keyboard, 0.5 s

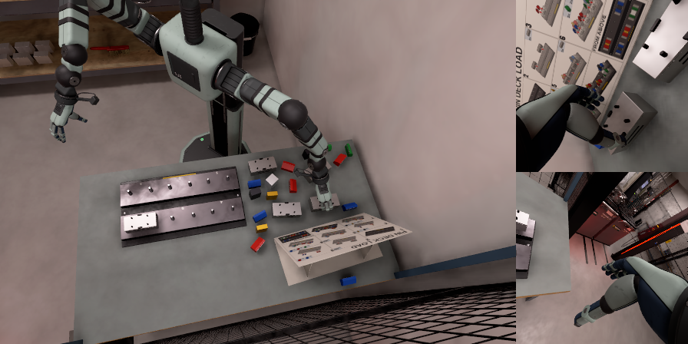R -571 950 572, 0 100 0, -56 0 -83, 81, tips 13 -10 103, 18 89 104, 3 90 105, -11 90 102. L 363 1171 418, 31 95 6, -18 0 98, 70, tips 13 2 104, 18 -80 106, 3 -81 106, -10 -81 102. Base. Camera 2129, 7 91 41, 100 -8 0

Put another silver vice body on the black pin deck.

L> d18 f11 w2 l1 x1
